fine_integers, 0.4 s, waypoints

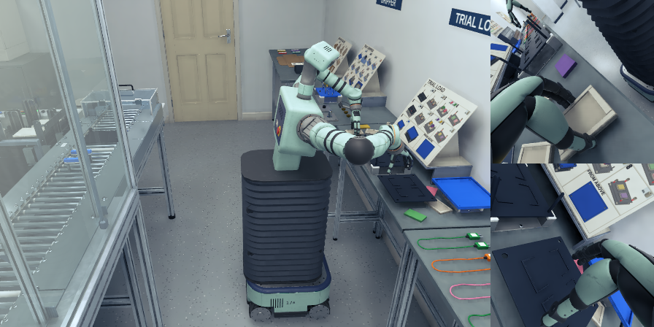R 410 -259 114, -1 0 -100, 92 39 -1, 81, tips 13 -10 103, 18 89 104, 3 90 105. L 416 367 17, -1 -2 -100, -2 100 -2, 53, tips 13 -5 105, 17 -71 105, 3 -71 105. Base. Camera -231 -1599 877, 1 88 -47, 100 -3 -3
41007,-25939,11419,-17326,-26145,62,8060,1264,-1031,10331,1781,8904,10426,341,8953,10525,41577,36667,1730,350,-31345,262,5305,1264,-521,10470,1723,-7052,10512,338,-7120,10510,0,0,0

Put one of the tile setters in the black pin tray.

40965,-26028,11388,-17321,-26139,40,8060,1259,-1023,10334,1784,8896,10429,337,8945,10527,43144,22555,6738,210,-31383,276,3857,1359,-2308,10362,1688,-5882,10425,351,-6545,10422,-3,-18,0
